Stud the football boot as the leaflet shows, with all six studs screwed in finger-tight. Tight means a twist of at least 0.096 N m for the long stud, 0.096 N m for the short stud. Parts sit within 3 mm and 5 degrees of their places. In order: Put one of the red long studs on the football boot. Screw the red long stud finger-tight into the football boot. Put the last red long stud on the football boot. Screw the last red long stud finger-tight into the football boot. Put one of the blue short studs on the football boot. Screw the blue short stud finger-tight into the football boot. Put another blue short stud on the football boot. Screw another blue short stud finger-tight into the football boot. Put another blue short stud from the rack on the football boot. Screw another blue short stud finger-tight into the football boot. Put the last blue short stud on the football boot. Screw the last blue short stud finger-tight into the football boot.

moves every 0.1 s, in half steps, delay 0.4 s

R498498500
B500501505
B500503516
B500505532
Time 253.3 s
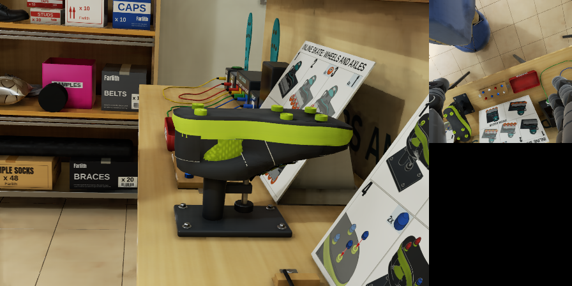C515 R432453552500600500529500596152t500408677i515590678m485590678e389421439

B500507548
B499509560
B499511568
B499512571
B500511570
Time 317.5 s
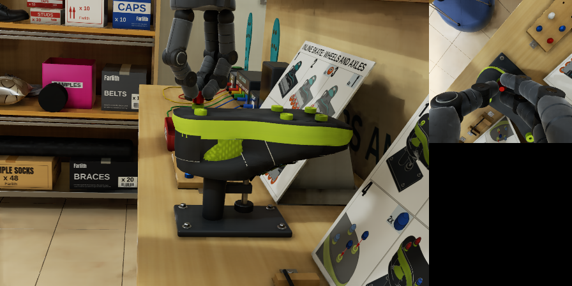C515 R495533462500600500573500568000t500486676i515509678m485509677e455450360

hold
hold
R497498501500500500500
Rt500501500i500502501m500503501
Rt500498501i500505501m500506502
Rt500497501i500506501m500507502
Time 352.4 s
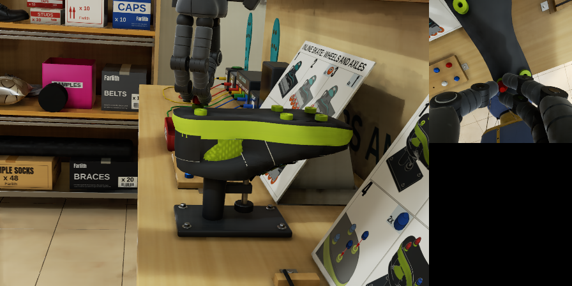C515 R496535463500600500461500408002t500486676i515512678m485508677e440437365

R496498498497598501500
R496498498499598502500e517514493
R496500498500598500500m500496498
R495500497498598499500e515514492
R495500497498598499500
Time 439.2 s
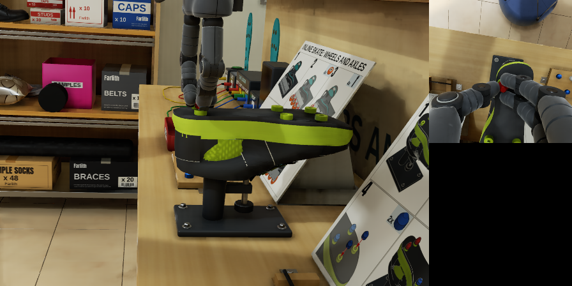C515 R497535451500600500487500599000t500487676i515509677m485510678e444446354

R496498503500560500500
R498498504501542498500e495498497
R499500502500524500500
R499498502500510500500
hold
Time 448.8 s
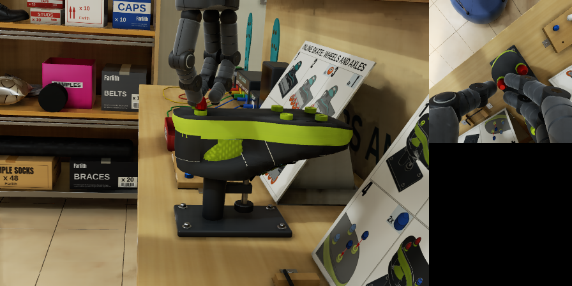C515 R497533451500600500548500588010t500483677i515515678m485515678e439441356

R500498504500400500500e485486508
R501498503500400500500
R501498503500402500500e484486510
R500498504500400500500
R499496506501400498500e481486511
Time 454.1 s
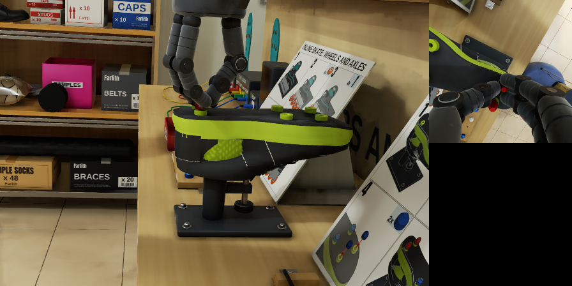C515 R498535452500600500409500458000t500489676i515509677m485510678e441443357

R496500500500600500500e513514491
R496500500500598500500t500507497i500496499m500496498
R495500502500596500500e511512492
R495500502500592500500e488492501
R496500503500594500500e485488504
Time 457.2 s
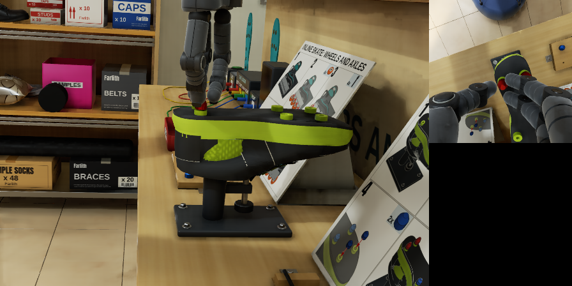C515 R497533451500600500516500599011t500483676i515516678m485516678e438441356

R498496504500400500500e483486507
R498498504500400500500
R497498505501400498500e482486509
R497498505501400498500
R498496504500400500500e481486511
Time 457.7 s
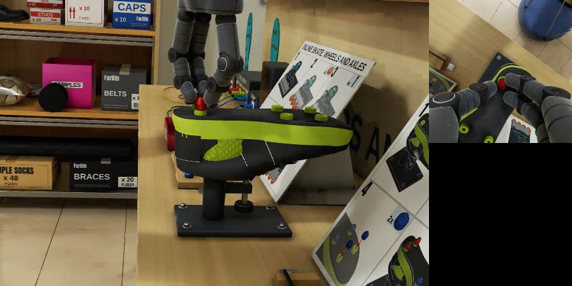C515 R498533451499600500432500573010t500483676i515515678m485516678e434437359

R500496504500402500500
R497496505500402500500e480486513
R495498506500400500500
R496498504500400500500e476484513
R496496504500400500500
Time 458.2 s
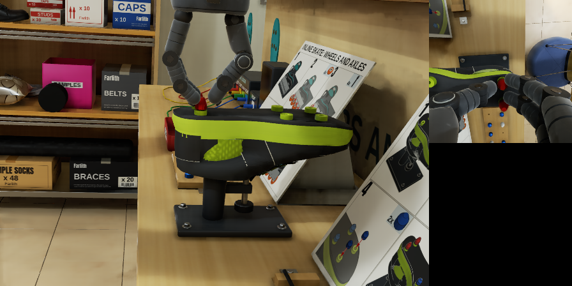C515 R498533452500600500401500490010t500483676i515515678m485516678e429433363

R494496504500400500500
R494498504501402498500e475488510
R495498502503402499500
R495496502500400500500e475486514
R496496500500400500500
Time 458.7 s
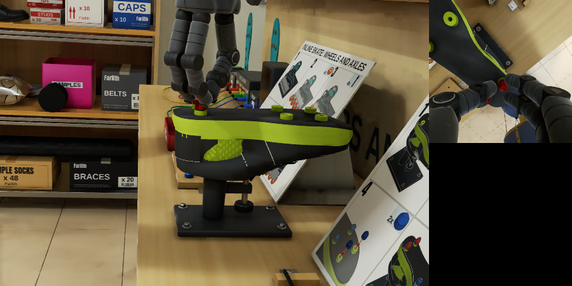C515 R498533453499600499447499415010t500483676i515515678m485516678e423428367

R495496502500406500500
R496498500500418500500e515510483
R496500498500432500500e540528464
R498504499500450500500e546532462
R497504501500468500500e538524474
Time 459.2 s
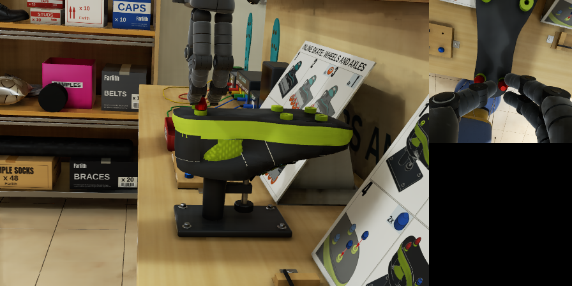C515 R497533453500600499535499406010t500483676i515515678m485516678e416425372

R496504504e531518482
R496504503e524516487
hold
R499498502500500500500
hold
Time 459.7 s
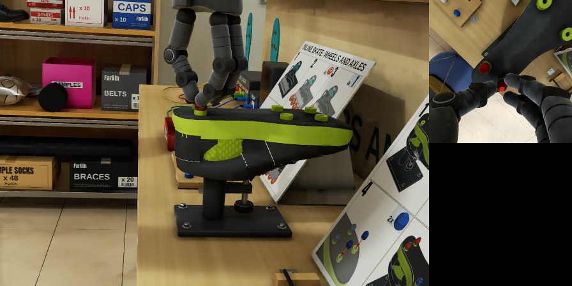C515 R497534453500600500579500439010t500483676i515515678m485516678e423429365

R496498503
hold
Rt500502500i500497500m500498500
Rt500505500i500495500m500496500e510506494
R497498501i500494500m500495500e517512488
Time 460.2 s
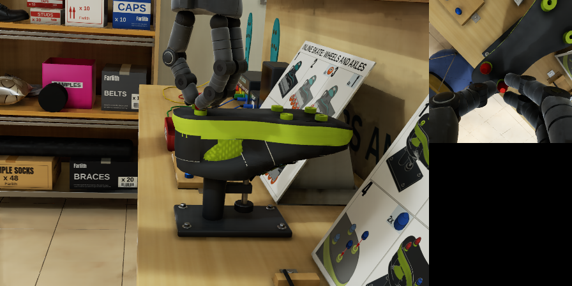C515 R497535453500600500580500440010t500483676i515515678m485516678e425431364

R497498501500510500500t500505500i500494500m500495500e529522481
R497498501500524500500t500499500i500495500m500495500e540530478
R499498502500542500500t500499500m500494500e548536475
R499498502500558500500t500503499i500497499m500498499
R498500504499576502500t500508497i500497498m500497498
R500500504497592501500t500509497i500495497m500495497
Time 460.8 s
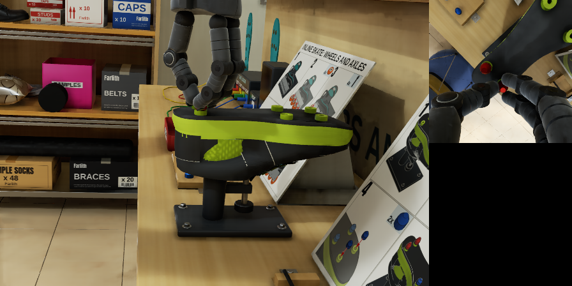C515 R496535453500600500578500438002t500487677i515510679m485512678e428433362

R501500503498596499500
R501498503500594500500t500508497e507508495
R500498500500594500500e499502497
R500498500498596499500
R500498500498598499500e515512492
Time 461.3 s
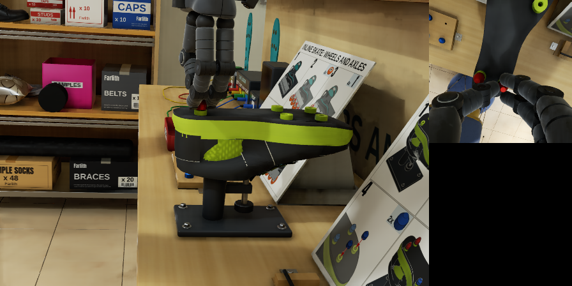C515 R497535453500600500531500405000t500487677i515508678m485510678e437439358

R500498500500598500500
R500498500500600500500e516514490
R499498497500600500500
R498498499498600499500e513514491
R496498498498600499500
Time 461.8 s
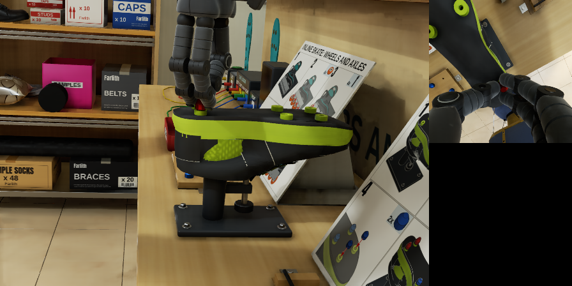C515 R498535453500600500447500415000t500488676i515507678m485509677e440441357

R496498498500600500500e513514491
R496498498500600500500
R495498497500598500500e513514491
R494498499500596500500
R496498500500594500500e496500498
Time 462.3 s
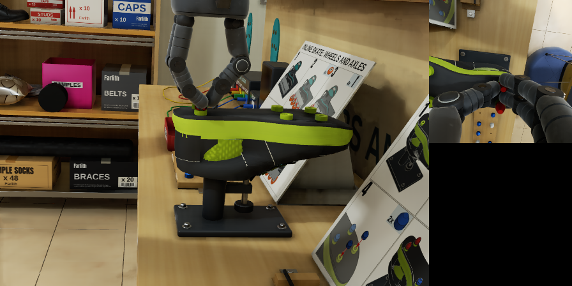C515 R498535452500600500400500491000t500488676i515507678m485509677e444445355

R496500500500594500500e483488503
R493500501500596500500
R493500501500598500500e508508493
R495500502500600500500
R494498504500598500500e512512495
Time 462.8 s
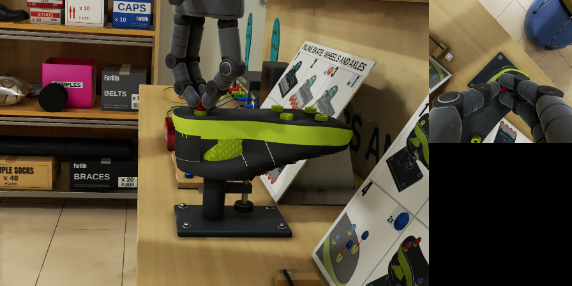C515 R497535451500600500430500572000t500488676i515507677m485509677e445447354

R495498502500594500500e502506496
R495498502500590500500e491494500
R496498504500580500500e478482505
R496498504500570500500e467474508
R496498503500552500500e469476509
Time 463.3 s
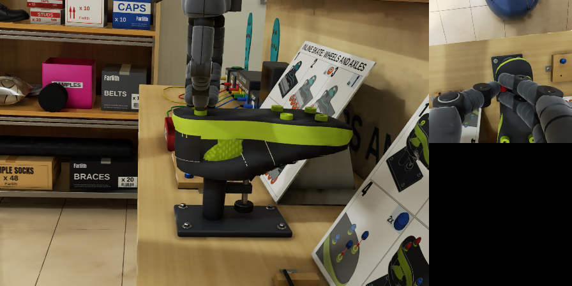C515 R496535451500600500512500599000t500488676i515506677m485509677e446447353

R498498504500536500500
R498500504500518500500
hold
hold
R499496502t500506498
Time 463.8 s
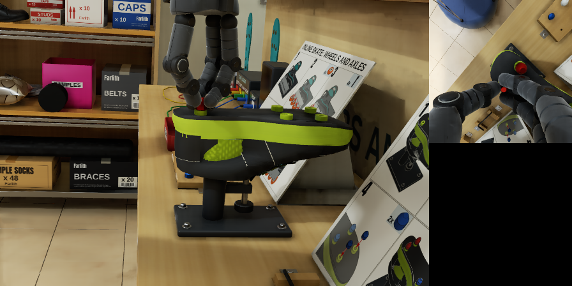C515 R496535451500600499572501570000t500489676i515506677m485509678e439442356

R499492502t500503498i500501499m500499499e493500496
R497488501501486498500t500498500i500506501m500503500
R497488501501472498500t500495500i500510501m500506500
R499492502500454500500t500494501i500510502m500507501e493494501
R502496501500438500500i500505501
R502498501500420500500e489490504
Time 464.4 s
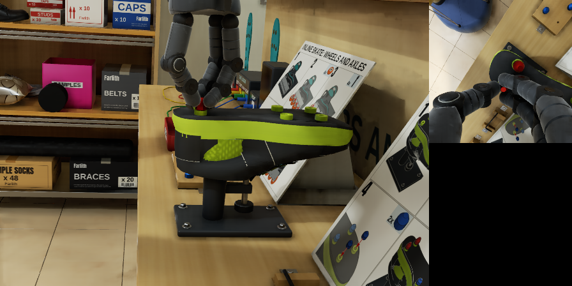C515 R496535452500600499577501563000t500488676i515506677m485509677e439441356

R500498500500406500500m500501500
R499498502500402500500e485488508
R501498503500402500500
R501496503500402500500e484488510
R501496503500400500500m500499500
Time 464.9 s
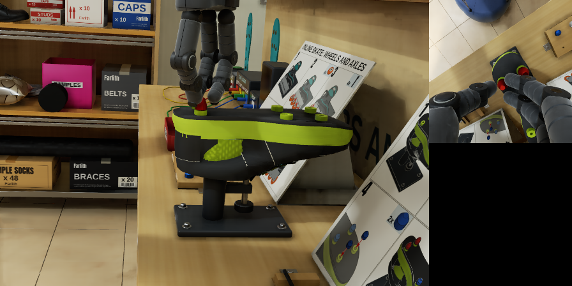C515 R496533451500600500540500592010t500483677i515515678m485516678e436439357

R499496502500400500500e481486511
R501498503500400500500
R501498503500400500500e483486512
R500498504501400498500
R497496505501402498500e480484513
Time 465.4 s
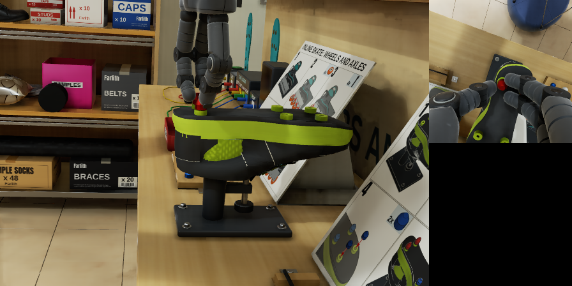C515 R497533451499600500452500588011t500483677i515515678m485516678e432436360

R497498505500402500500
R496498507500400500500e480484517
R497498505500400500500
R497496505501400498500e477486515
R497496505501398498500
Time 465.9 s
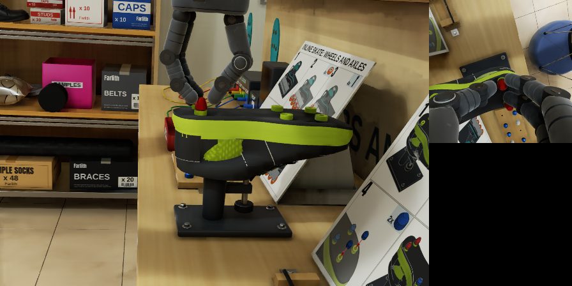C515 R498533451500600500401500516010t500483677i515515678m485515678e427432363

R496496504500396500500e474486516
R495498502500396500500
R494496504500396500500e474484516
R495496502500396500500
R495498502500396500500
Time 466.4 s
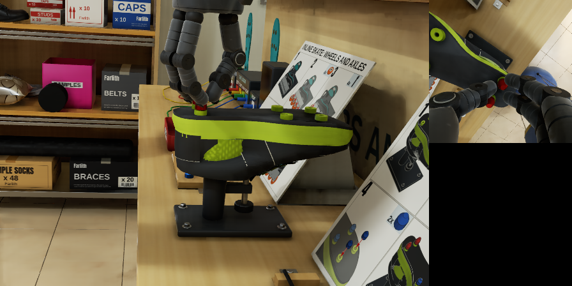C515 R498533453500600500428500431010t500483677i515515678m485515678e421427369

R493498501500398500500
R494498499500404500500e500504491
R496498500500416500500e529520468
R498500499502432501500e546530456
R497502501500450500500e543528463
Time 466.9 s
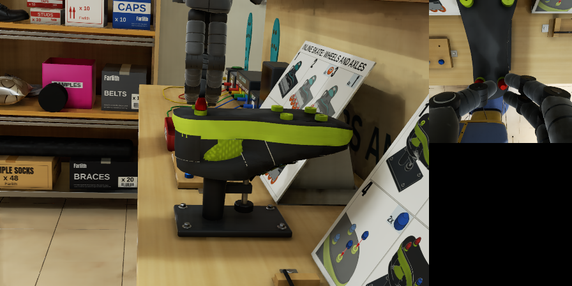C515 R497533453500600499515499401010t500483677i515515678m485515678e414423374

R495504502500466500500e537526471
R496504503500482500500e530520479
R499504502e525516486
hold
hold
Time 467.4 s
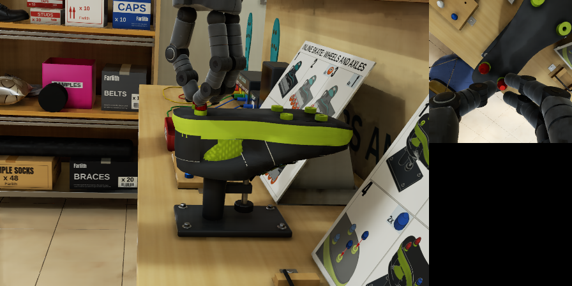C515 R496534453500600500575500434010t500483677i515515678m485515678e419427368

hold
R496498503
Rt500503500i500498500m500499501
Rt500506500i500495500m500496501
Ri500494500m500495500
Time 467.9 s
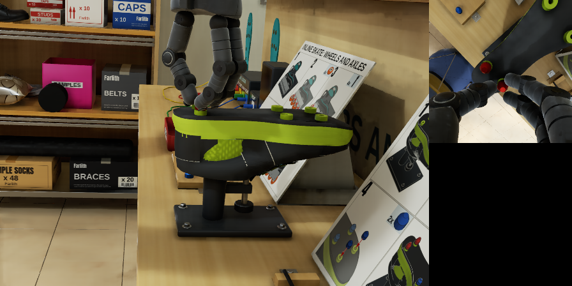C515 R496535453500600500580500440010t500483677i515515678m485515678e424430365

Rt500506500i500494500m500494500
Rt500502499i500499499m500498499
R497498501500510500500t500505497i500497498m500496498e518512491
R497500501500522500500t500507496i500496497m500494497e535524479
R499500502500540500500t500508497i500495498e550536471
R501498503498556499500m500495498
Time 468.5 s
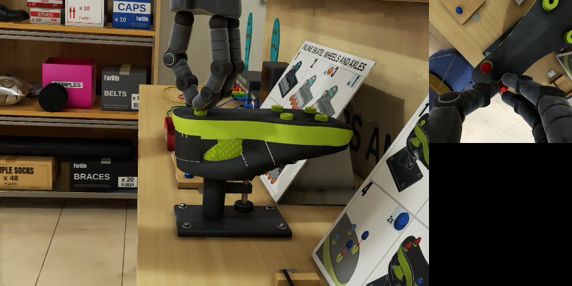C515 R496535453500600500580500440002t500487678i515511679m485512679e424430365

R501498503498574499500
R500500504500588500500t500507497
R502500501500596500500
R503500499500598500500e520514492
R500500500500600500500
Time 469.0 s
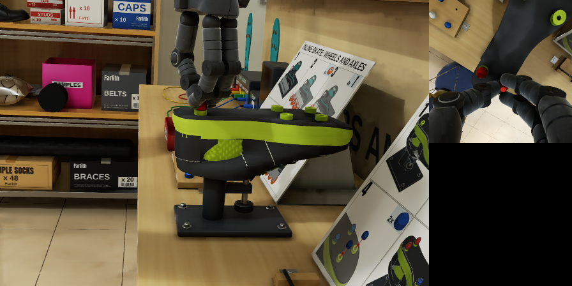C515 R496535453500600500556500417000t500488677i515509677m485508677e431435361

R500500500500600500500
R501500498500600500500e519514494
R501500498497600501500
R499498497497600501500
R499498497500598500500e516516490
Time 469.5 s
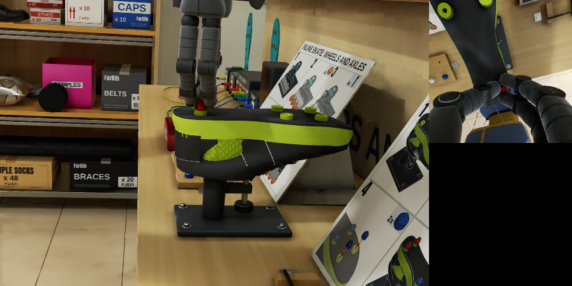C515 R497535453500600500472500404000t500489676i515508677m485508677e437439358

R497498496500598500500
R496498498498598499500e513514491
R496498498498600499500
R495498497500600500500e512514490
R495498497500598500500
